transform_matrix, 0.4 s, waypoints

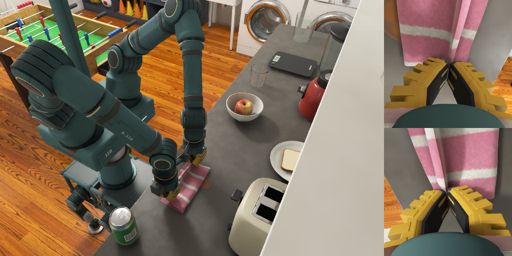R 492 -177 34, 0 0 -100, 100 -1 0, 0. L 494 -17 34, 0 1 -100, -100 1 0, 0. Camera 794 -549 800, -35 61 -71, 87 50 0
right matrix: 0.014 1.000 -0.003 0.492 1.000 -0.014 0.004 -0.177 0.004 -0.003 -1.000 0.034; gripper: 0.000
left matrix: -0.014 -1.000 0.003 0.494 -1.000 0.014 0.006 -0.017 -0.006 -0.003 -1.000 0.034; gripper: 0.000

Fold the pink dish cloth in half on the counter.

right matrix: 0.013 1.000 -0.003 0.488 1.000 -0.013 0.003 -0.181 0.003 -0.003 -1.000 0.021; gripper: 0.001
left matrix: -0.013 -1.000 0.002 0.490 -1.000 0.013 0.006 -0.020 -0.006 -0.002 -1.000 0.021
